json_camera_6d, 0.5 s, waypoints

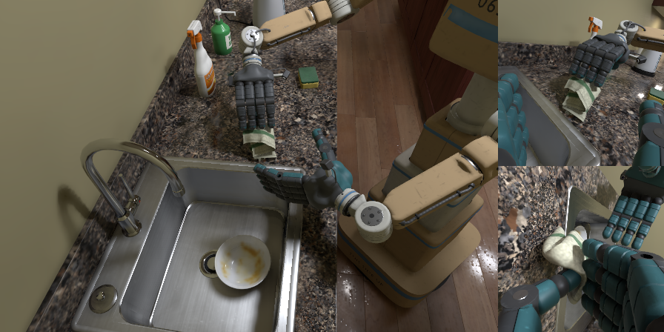R 24 -133 997, 7 98 -16, -5 -16 -99, 0, tips 0 -14 177, 43 12 183, 14 12 183, -14 12 183, -43 12 183. L 116 -20 865, -56 -53 64, 76 -63 15, 156, tips 0 97 180, 43 -93 183, 14 -93 183, -14 -93 183, -43 -93 183. Camera 1650, -8 -64 -77
{"right": {"position": [0.024, -0.133, 0.997], "rotation": [0.996, -0.077, -0.035, -0.047, -0.159, -0.986], "gripper": 0.000, "thumb": [0.000, -0.014, 0.177], "index": [0.043, 0.012, 0.183], "middle": [0.014, 0.012, 0.183], "ring": [-0.014, 0.012, 0.183], "little": [-0.043, 0.012, 0.183]}, "left": {"position": [0.116, -0.020, 0.865], "rotation": [-0.323, -0.569, -0.756, 0.762, -0.630, 0.148], "gripper": 0.156, "thumb": [0.000, 0.097, 0.180], "index": [0.043, -0.093, 0.183], "middle": [0.014, -0.093, 0.183], "ring": [-0.014, -0.093, 0.183], "little": [-0.043, -0.093, 0.183]}}

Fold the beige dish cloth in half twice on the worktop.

{"right": {"position": [0.024, -0.138, 1.011], "rotation": [0.996, -0.079, -0.037, -0.048, -0.146, -0.988], "gripper": 0.000, "thumb": [0.000, -0.001, 0.171], "index": [0.043, 0.005, 0.180], "middle": [0.014, 0.004, 0.180], "ring": [-0.014, 0.004, 0.180], "little": [-0.043, 0.005, 0.180]}, "left": {"position": [0.116, -0.020, 0.865], "rotation": [-0.323, -0.569, -0.756, 0.762, -0.630, 0.149], "gripper": 0.156, "thumb": [0.000, 0.097, 0.180], "index": [0.043, -0.093, 0.183], "middle": [0.014, -0.093, 0.183], "ring": [-0.014, -0.093, 0.183], "little": [-0.043, -0.093, 0.183]}}
